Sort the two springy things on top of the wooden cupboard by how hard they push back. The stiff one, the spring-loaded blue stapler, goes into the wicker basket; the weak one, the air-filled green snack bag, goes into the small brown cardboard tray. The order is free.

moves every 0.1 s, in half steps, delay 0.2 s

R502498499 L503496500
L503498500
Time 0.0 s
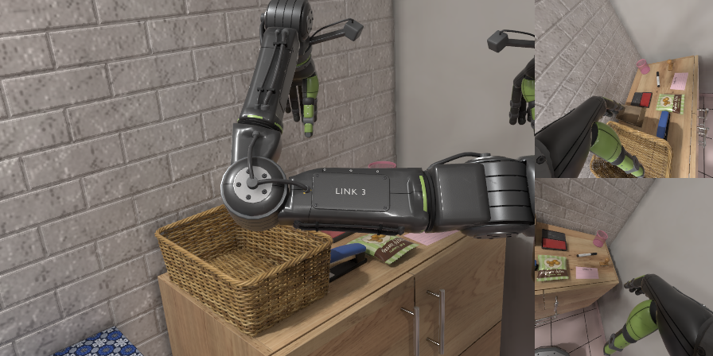C518 R616565485500600500512500599096t515488623i521606624m504606625r487607622l472604602e689506446 L515555489500600499488499401096t515512623i521394624m504394625r487393622l472396602e490562419

L504508507497494500500
L503522516494486500500
L505540527492478499500e501506507
L507556536492470499500e501508510
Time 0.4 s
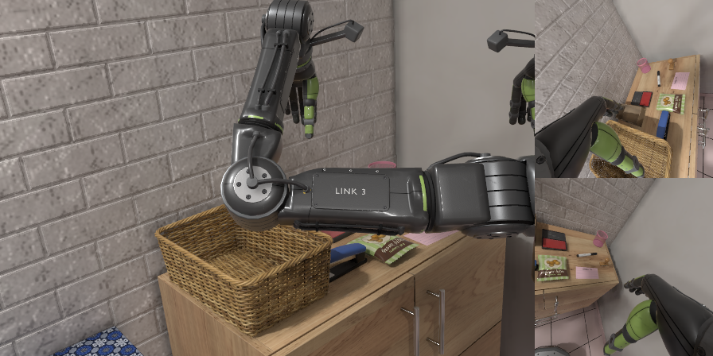C518 R616565485500600500512500599096t515488623i521606624m504606625r487607622l472604602e689506446 L515557490501600497493497400096t515512623i521394624m504394625r487393622l472396602e490562420

L509574542490464501500
L512584542491460502500
L515594542494458505500
L519600539497460505500e503512516
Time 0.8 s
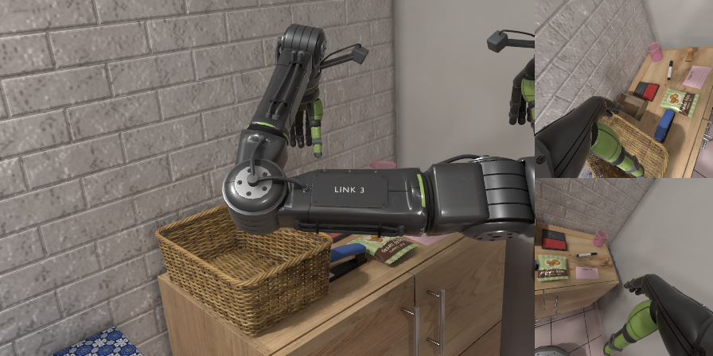C518 R616565485501600500512500599096t515488623i521606624m504606625r487607622l472604602e689506446 L516573498502599490519490402096t515512623i521394624m504394625r487393622l472396602e490565423

L523602533501462507500
L525598526505466506500e502516514
R503500497e496500501 L528596518507470505500e502508512
L529586512508476504500
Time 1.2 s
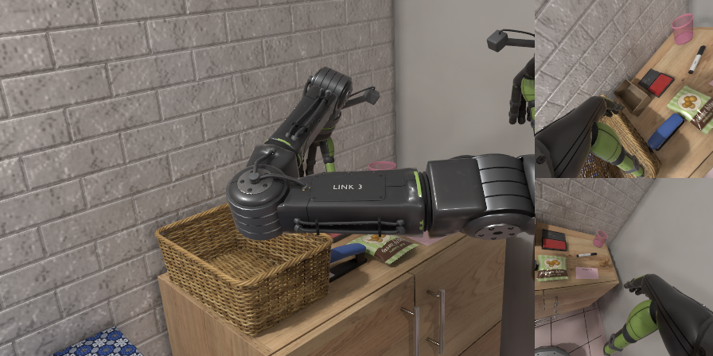C518 R616565485500600500512500599096t515488623i521606624m504606625r487607622l472604602e689505446 L520595506501600490546491412096t515512623i521394624m504394625r487393622l472396602e491569428

L532582507511478504500
Re497502500 L530570501508484501500e502506509
L524550498507490499500
L517532496507494499500
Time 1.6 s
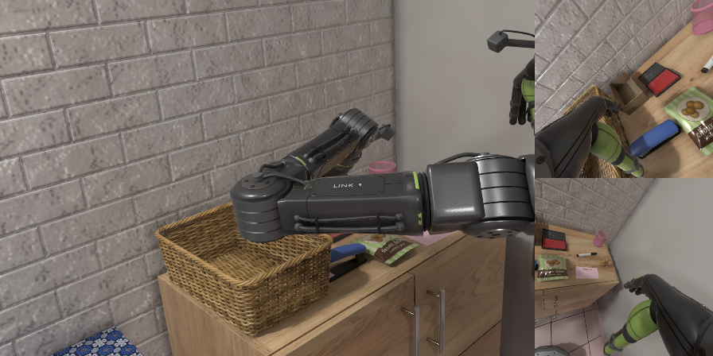C518 R616565485501600500512500599096t515488623i521606624m504606625r487607622l472604602e689506446 L526613508500600496559497419096t515512623i521394624m504394625r487393622l472396602e492571431

L513522494
hold
hold
hold
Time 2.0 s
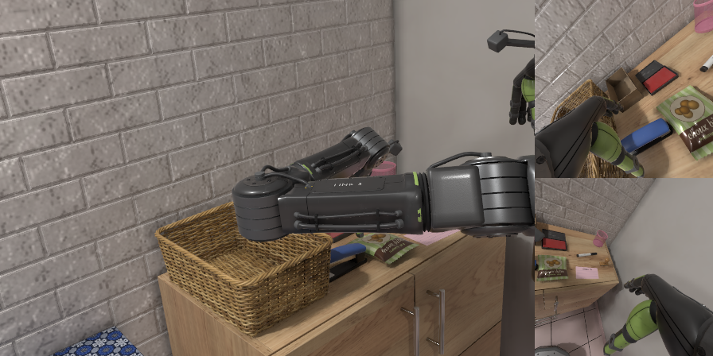C518 R616565485500600500512500599096t515488623i521606624m504606625r487607622l472604602e689506446 L528618508501600499561499421096t515512623i521394624m504394625r487393622l472396602e492572432

hold
hold
L503496497
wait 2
L502496499
hold
L502498499500498500500t500496501i500504501m500505500r500505500l500503502
L502516499t500494501i500507501m500501500r500506500l500504502
L502538499t500492502i500504501m500502500r500506500l500504502
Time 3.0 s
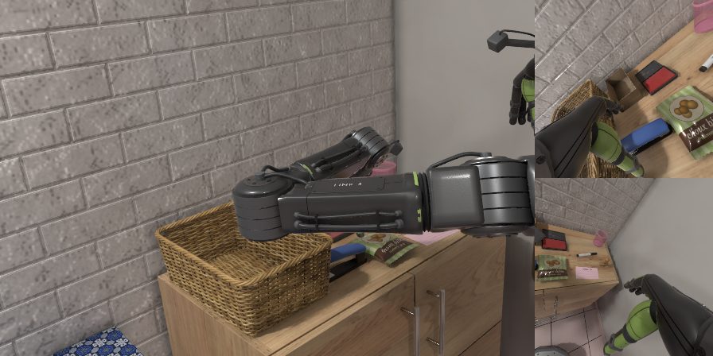C518 R616565485501600500512500599096t515488623i521606624m504606625r487607622l472604602e689506446 L528618508501600499561499421096t515511623i521395625m504395625r487394622l472396603e492572432

L502554499t500490500i500509500m500509500r500507500l500505503
L500558497t500489500i500511500m500512500r500512500l500505503
L500548494m500512500l501505503
L502534496i500501500m500502500l501506503
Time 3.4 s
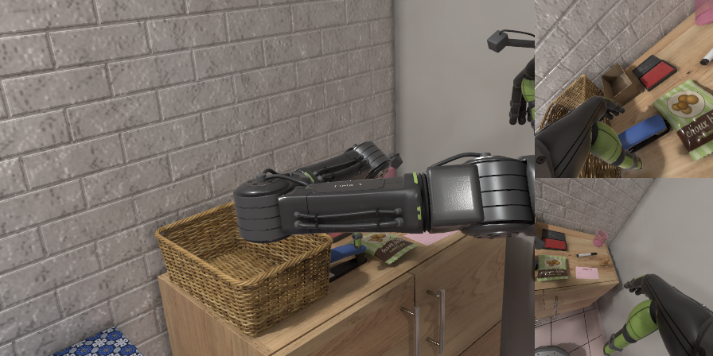C518 R616565485500600500512500599096t515488623i521606624m504606625r487607622l472604602e689506446 L528628508501600499562499421078t515499625i521407626m504404625r488405622l472402606e492573432

L503518497t500487500i500506500m500504500r500505500l501508502
L503506497t500490500i500510500m500509500r500509500l500506502
Lt500489500i500511500m500512500r500512500l500512500
Lt500491500i500511500m500512500r500512500
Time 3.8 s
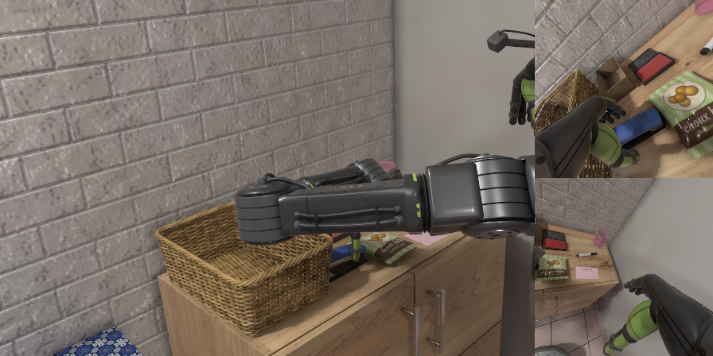C518 R616565485501600500512500599096t515488623i521606624m504606625r487607622l472604602e689506446 L528634508501600499562499421059t515487625i521416626m504412625r488414622l473414610e492574432

Lt500491500i500512500m500512500r500512500
Lt500491500i500513500m500512500r500512500l499509499
Lt500491500i500505500m500512500r500504500l499512500
L502496499t500497499i500503499m500500499l500507500
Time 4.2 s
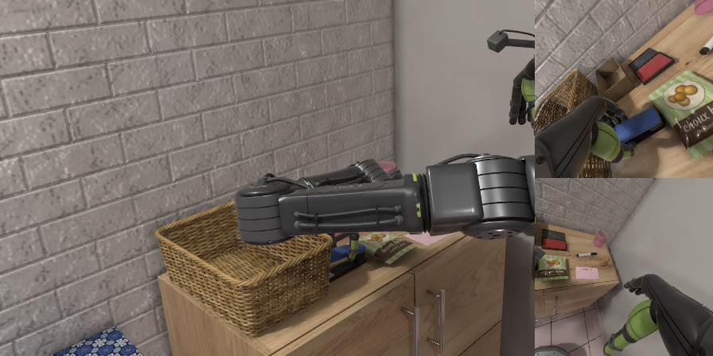C518 R616565485500600500512500599096t515488623i521606624m504606625r487607622l472604602e689506446 L528634508501600499562499421034t515477625i521429626m504427625r488429622l473424609e492574432

L510478502t501487497i500506498m500499499r500502499
L518456509t502479493i500511497m500502498r500504499
L528432518t502479494i500512497
L538416523t501477493i499516496m500507498l500503500e515502542
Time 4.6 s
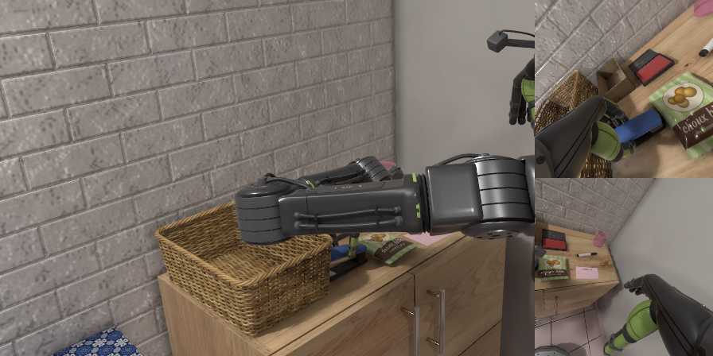C518 R616565485501600500512500599096t515488623i521606624m504606625r487607622l472604602e689506446 L530629509501600499562499421031t516475624i521429626m504429625r487430622l473431609e493575433

L535404523i499517496
L525400518
L507400505
L487400490i500516496
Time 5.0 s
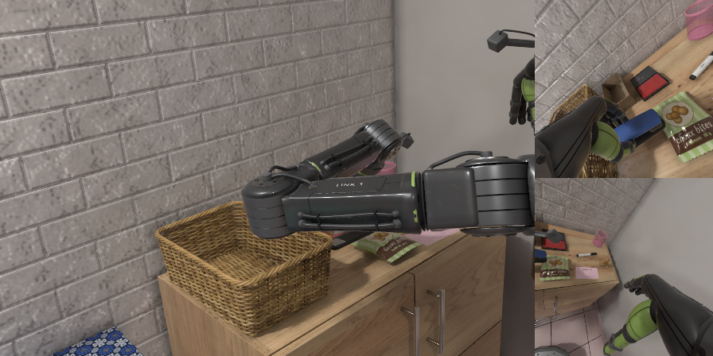C518 R616565485500600500512500599096t515488623i521606624m504606625r487607622l472604602e689505446 L536611514501600499562499421030t516475624i521430626m504430625r487431622l472433609e496575443

L458418475
L432442466
L416464459
L410478455
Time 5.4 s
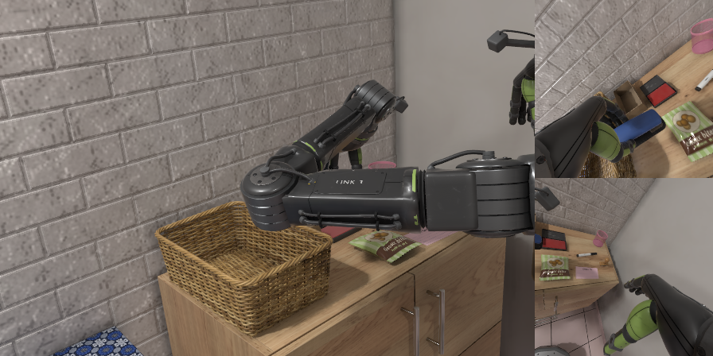C518 R616565485500600500512500599096t515488623i521606624m504606625r487607622l472604602e689505446 L528594510501600499562499421030t516475624i521430626m504430625r487431622l472434609e494570437

L409488454
L409492457e487474398
L409492457
L407492455
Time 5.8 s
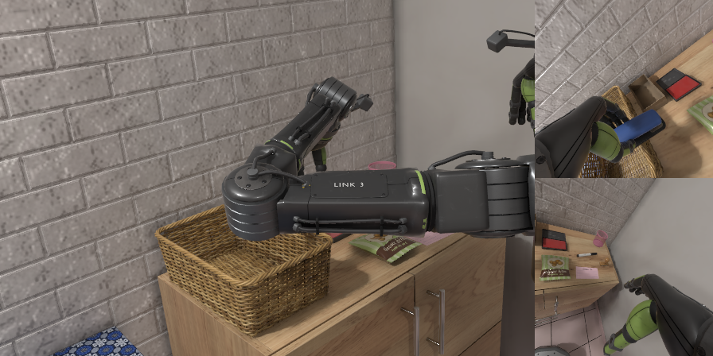C518 R616565485500600500512500599096t515488623i521606624m504606625r487607622l472604602e689506446 L508592500501600499561499421030t516475624i521430626m504430625r487431622l472434609e489563415

L410498455t499477493
L416502459
L437510469
L462514480
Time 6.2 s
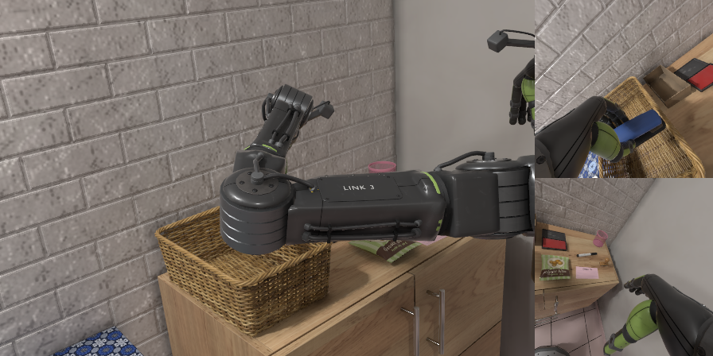C518 R616565485500600500512500599096t515488623i521606624m504606625r487607622l472604602e689506446 L488592491501600499561499421030t515475624i521430626m504430625r487431622l472434609e491559397

L485510492
hold
L503496500
hold
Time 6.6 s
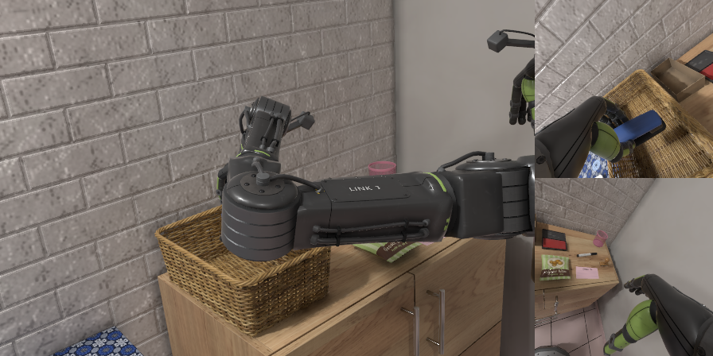C518 R616565485501600500512500599096t515488623i521606624m504606625r487607622l472604602e689506446 L483594488501600499561499421030t515475624i521430626m504430625r487431622l472434609e492559393

L502500499
L503520500
L503546500e500506494
L503568500
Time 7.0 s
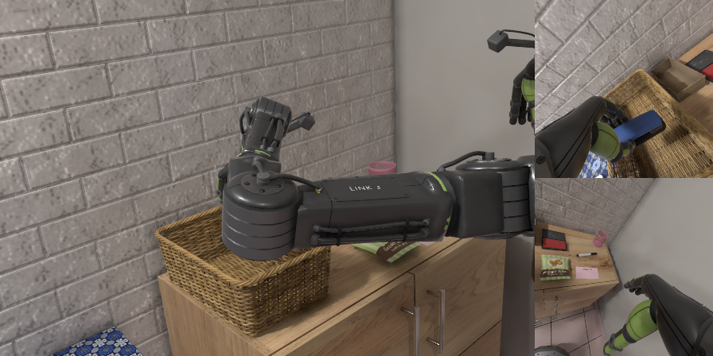C518 R616565485501600500512500599096t515488623i521606624m504606625r487607622l472604602e689506446 L483596488501600499561499421030t515475624i521430626m504430625r487431622l472434609e492558393

L503582497
L503584497
L503580497
L503572497
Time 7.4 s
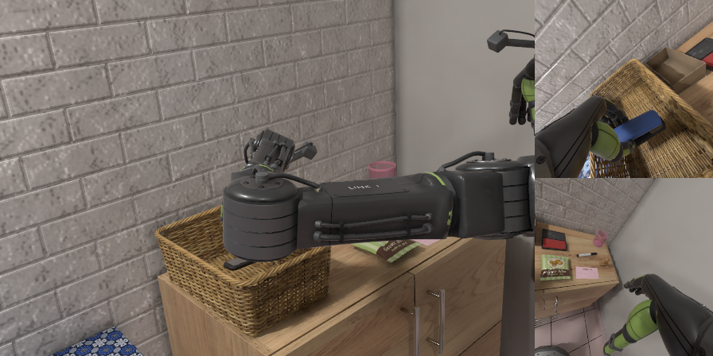C518 R616565485501600500512500599096t515488623i521606624m504606625r487607622l472604602e689506446 L483614488501600499562499421030t515475624i521430626m504430625r487431622l472434609e492559392

L503562497
L503546500
L503532500t501482495i499512497m500504499
L502518499t500493499i500505499m500502500r500501500
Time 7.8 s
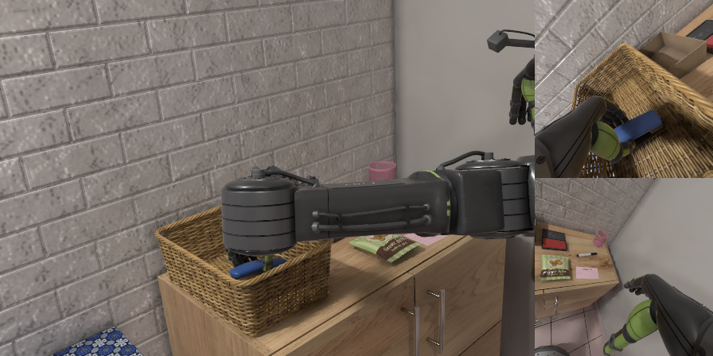C518 R616565485501600500512500599096t515488623i521606624m504606625r487607622l472604602e689506446 L483628488501600499561499421030t515475624i521430626m504430625r487431622l472434609e492559395

L502508499t500501500i500499500m500499500r500499500l500499500
Lt500503500i500497500m500497500r500497500l500497500
Lt500504500i500495500m500495500r500495500l500494500
Lt500514499i500485499m500486500r500487500l500484500
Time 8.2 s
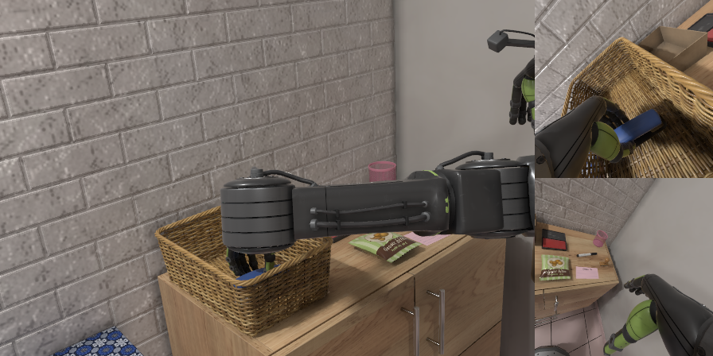C518 R616565485501600500512500599096t515488623i521606624m504606625r487607622l472604602e689506446 L483631487501600499562499421034t515478625i521429626m504429625r487429622l472433609e491559395

Lt500512500i500488500m500490500l501486500
Lt500508500i500493500
Ll500496500
L502484499l499497500e500506494
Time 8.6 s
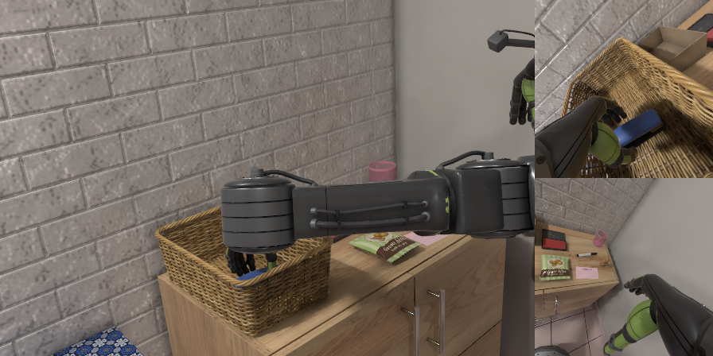C518 R616565485501600500512500599096t515488623i521606624m504606625r487607622l472604602e689506446 L483631488501600499562499421058t515490624i521416626m504417625r487417622l473417609e491559395

L502458499
L507432502l500499500
L514412507
L531408515
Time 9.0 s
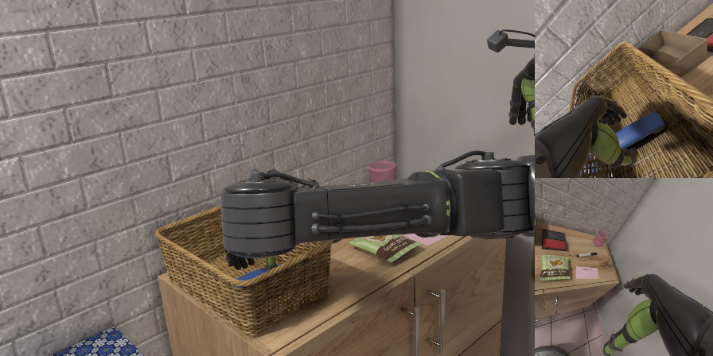C518 R616565485501600500512500599096t515488623i521606624m504606625r487607622l472604602e689506446 L483623488501600500562499421058t515490624i521416626m504417625r487416622l472414609e492559393

L554420527
L575440539t500504500i500496500m500495500r500495500l501499501
L590462547
L595482551t500506500i500494499m500493500r500493500l500494499
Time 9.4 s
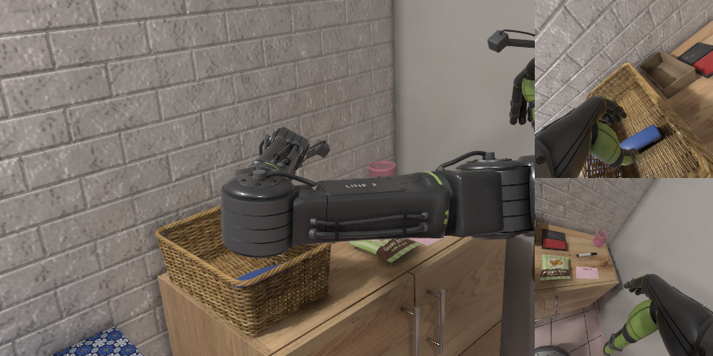C518 R616565484501600500512500599096t515488623i521606624m504606625r487607622l472604602e689506446 L494606493501600500562499421060t515491624i521416626m504416625r487415622l473413609e491560399

L599496550
L601504548t500506500i500494500m500494500r500495500l499493497
L601506548
L599508550t500506500i500495500m500495500r500495500l499494497
